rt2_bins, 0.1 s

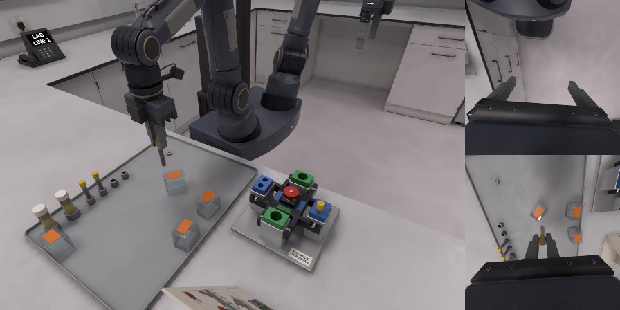R 110 -524 1100, 0 0 -100, 100 8 0, 14. L 355 125 1226, 0 0 -100, 0 100 0, 110. Base. Camera 584 -817 1471, -50 60 -62, 78 63 -2

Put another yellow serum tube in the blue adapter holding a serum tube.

0 145 135 130 128 128 128 231 128 128 128 128 128 128 0 128 128 128
